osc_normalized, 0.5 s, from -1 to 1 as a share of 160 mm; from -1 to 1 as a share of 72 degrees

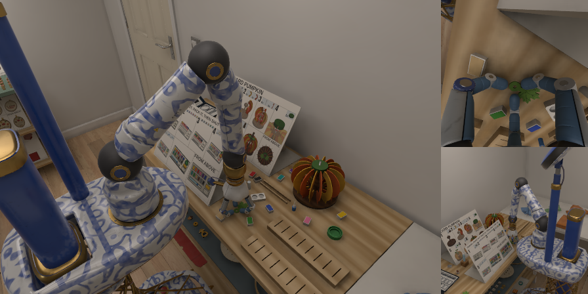R 364 -86 2, 0 0 -100, 100 0 0, 25, tips 0 -21 132, 18 10 133, -18 10 132. Base. Camera -58 -645 821, 45 66 -60, 80 -60 -6

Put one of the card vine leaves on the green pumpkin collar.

[-0.001, 0.010, -0.014, 0.000, 0.000, 0.000, 0.64, 0.000, 0.000, 0.000, 0.000, 0.000, 0.000, 0.000, 0.000, 0.000, 0.000, 0.000, 0.000]
